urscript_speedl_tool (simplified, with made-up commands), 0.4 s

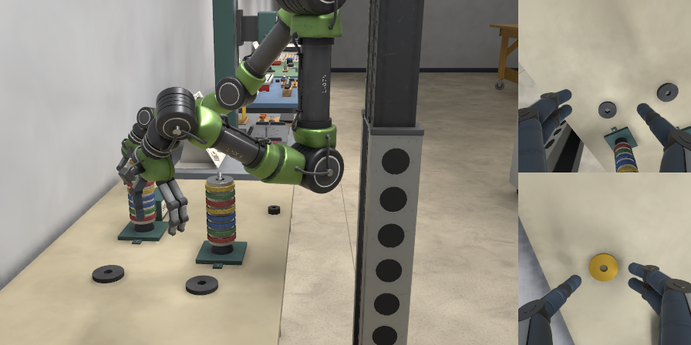R -433 583 1830, 1 100 0, 98 -1 -18, 64, tips 0 -41 145, 12 41 146, -12 40 147. L -207 409 1026, 0 100 1, -78 0 62, 90, tips 0 54 145, 12 -53 146, -12 -53 147. Base. Camera 631, 0 29 96, 100 1 0

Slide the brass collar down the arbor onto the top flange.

right: speedl(in_tool([0.001, 0.000, 0.037, 0.00, 0.00, 0.00]), a=5)
right: rq_move(126)
right: set_thumb([0.000, 0.000, 0.000])
right: set_index([0.000, 0.000, 0.000])
right: set_middle([0.000, 0.000, 0.000])
left: speedl(in_tool([0.000, 0.000, 0.000, 0.00, 0.00, 0.00]), a=5)
left: rq_move(74)
left: set_thumb([0.000, 0.000, 0.000])
left: set_index([0.000, 0.000, 0.000])
left: set_middle([0.000, 0.000, 0.000])
set_base([0.000, 0.000, 0.000])
